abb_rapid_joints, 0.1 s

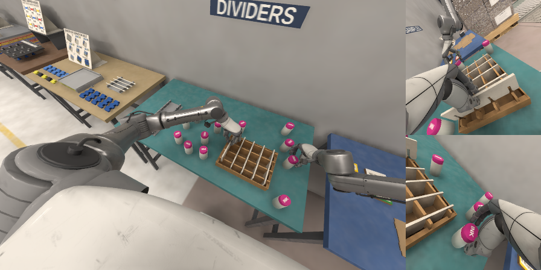R joints 71 64 -118 105 3 -31 107, 611 -278 88, 0 -1 -100, 97 25 0, 55, tips 13 15 134, 26 86 135, 7 86 135, -11 44 71. L joints 39 37 -48 105 78 -64 -37, 558 57 118, -1 -8 -100, 4 100 -8, 1, tips 17 -40 134, 26 -57 136, 7 -59 135, -12 -47 60. Torso joints 905. Base. Camera 124 29 735, 54 24 -81, 41 -91 0
T_ROB_R: MoveAbsJ [70.6,64.3,-118.3,105.2,3.2,-30.8,107.5], vmax, fine, tool0;
T_ROB_R: g_MoveTo 55.3;
T_ROB_R: Set_thumb [12.7,14.9,134.3];
T_ROB_R: Set_index [25.6,86.5,135.3];
T_ROB_R: Set_middle [7.1,86.4,135.1];
T_ROB_R: Set_ring [-10.6,43.8,71.3];
T_ROB_L: MoveAbsJ [39.1,37.3,-48.5,104.6,78.1,-64.2,-36.5], vmax, fine, tool0;
T_ROB_L: g_MoveTo 1.2;
T_ROB_L: Set_thumb [16.9,-40.3,134.2];
T_ROB_L: Set_index [26.4,-56.8,136.0];
T_ROB_L: Set_middle [7.0,-58.7,135.5];
T_ROB_L: Set_ring [-11.6,-46.8,60.2];
Set_torso [905.2];
Set_base [0.0,0.0,0.0];

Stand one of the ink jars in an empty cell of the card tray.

T_ROB_R: MoveAbsJ [70.5,64.3,-118.3,105.3,3.1,-30.8,107.5], vmax, fine, tool0;
T_ROB_R: g_MoveTo 55.5;
T_ROB_R: Set_thumb [12.3,14.8,134.2];
T_ROB_R: Set_index [25.6,86.7,135.3];
T_ROB_R: Set_middle [7.1,86.5,135.0];
T_ROB_R: Set_ring [-11.4,43.5,71.5];
T_ROB_L: MoveAbsJ [38.5,36.8,-49.0,103.5,77.7,-63.5,-37.6], vmax, fine, tool0;
T_ROB_L: g_MoveTo 0.0;
T_ROB_L: Set_thumb [17.9,-55.3,129.2];
T_ROB_L: Set_index [23.4,-48.0,132.0];
T_ROB_L: Set_middle [6.5,-53.4,133.1];
T_ROB_L: Set_ring [-11.6,-46.9,60.2];
Set_base [0.1,-0.1,0.0];
